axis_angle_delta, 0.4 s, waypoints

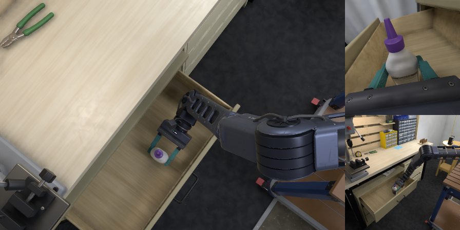R 759 464 553, 0 95 -31, 100 0 -1, 64. Camera 664 508 1783, 12 -15 -98, -80 -60 0

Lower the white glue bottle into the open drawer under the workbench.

position: 0.1 0.0 -0.9; rotation: 0.04 -0.04 -1.00 0.1; gripper: 5.4
